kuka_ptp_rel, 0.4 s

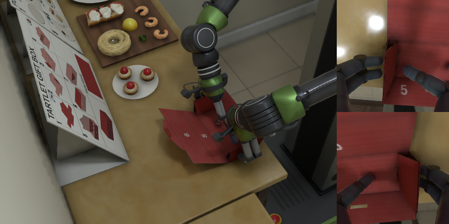R joints -24 -12 84 40 -61 97, 329 -45 15, 0 -3 -100, 1 -100 3, 66, tips 0 -42 141, 12 41 143, -12 41 143. L joints -9 -16 88 42 -70 86, 328 109 23, 0 0 -100, 1 -100 0, 30, tips 0 24 129, 12 -23 131, -12 -23 131. Torso joints 816. Base. Camera 723 640 1014, -23 -58 -78, -90 44 -7

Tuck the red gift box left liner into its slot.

R: GRIP(75.5)
L: PTP_REL {A1 0.12, A2 -0.28, A3 1.24, A4 -0.22, A5 -0.79, A6 0.59}
L: GRIP(29.2)
